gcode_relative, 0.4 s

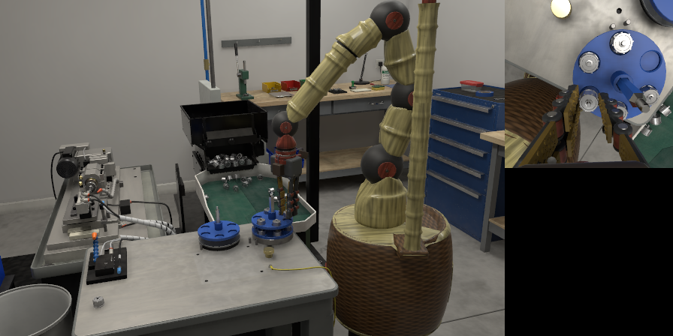R 327 26 102, 0 0 -100, 78 -63 0, 26. Base. Camera 275 1406 690, 11 -95 -31, -99 -10 -4

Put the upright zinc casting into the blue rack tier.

G91 G1 X1.1 Y-2.1 Z-0.7 A0.0 B0.0 C0.0 S0.0
